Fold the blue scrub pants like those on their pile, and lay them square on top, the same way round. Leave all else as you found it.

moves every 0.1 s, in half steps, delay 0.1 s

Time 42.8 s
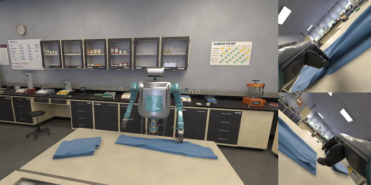C510 R461669607489576436487435425032t515523624i521570625m504570625e483598704 L614685565492587452516549586000t515462625i520447626m502452627e635610663

hold
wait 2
Lt504471487i499518492m503509494
Lt502487494i500506496m502499497
Lt501505498i501489500m501487499
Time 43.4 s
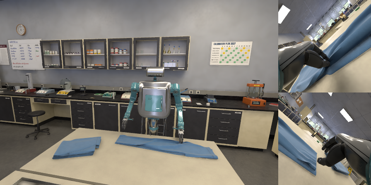C510 R461669607489576436487435425032t515523624i521570625m504570625e483598704 L614685564492588453516548586000t515461625i521447626m502451626e635611662

Lt500513499i500486499m502483499
Lt500515500i500486500m502483500
Lm501490500
Li500498500m500497500
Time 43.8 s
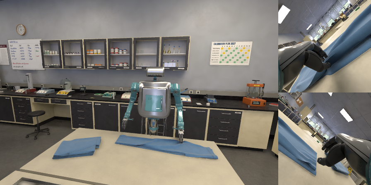C510 R461669607489576436487435425032t515523624i521570625m504570625e483598704 L614686564492588453516548586024t515472624i521433625m504433625e635611662

hold
L500500500
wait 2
Lt500501501
L500496503
L501488504t500500501
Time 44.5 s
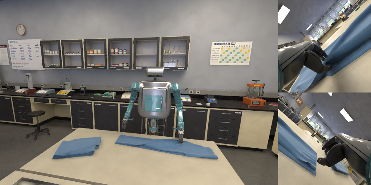C510 R461669607489576436487435425032t515523624i521570625m504570625e483598704 L614685564492588453516548586027t515475624i521432625m504432625e635610663

L501482507
L500476510t500499500
L501472512t500499499
L503468513
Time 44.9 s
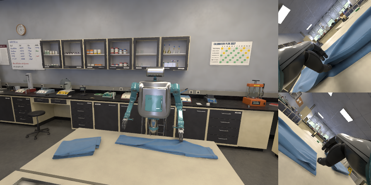C510 R461669607489576436487435425032t515523624i521570625m504570625e483598704 L614682566492588453516548586028t515475625i521432625m504432625e635609665

L503466513
L503468513
L503470513
L503470513
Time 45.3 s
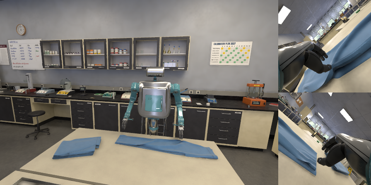C510 R461669607489576436487435425032t515523624i521570625m504570625e483598704 L615675569492588453516548586027t515474624i521432625m504432625e636604670

L501474512
L502478509
L501484504
hold
